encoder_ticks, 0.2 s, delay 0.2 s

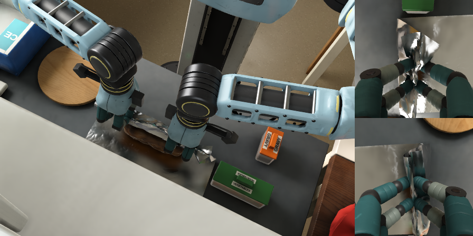R joints 73 33 -77 110 -102 99 75, 412 -76 94, -1 0 -100, -100 0 1, 0, tips 19 -9 128, 19 5 127, -19 7 128, -19 -7 128. L joints 95 33 -100 111 -88 82 78, 409 74 95, -1 0 -100, 100 1 -1, 0, tips 19 9 128, 19 -6 127, -19 -7 128, -19 7 128. Torso joints 655. Base. Camera 721 120 834, -43 -10 -90, -42 90 11
2876,2419,1176,3303,886,3170,2900,0,19,-9,128,19,5,127,-19,7,128,-19,-7,128,3133,2421,906,3310,1043,2976,2937,0,19,9,128,19,-6,127,-19,-7,128,-19,7,128,655,0,0,2048

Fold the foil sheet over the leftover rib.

2849,2400,1146,3225,838,3119,2846,0,19,9,118,19,-21,109,-19,-21,108,-19,20,108,3090,2393,881,3229,1005,2939,2891,0,19,-10,118,19,20,109,-19,20,109,-19,-20,109,655,0,0,2048
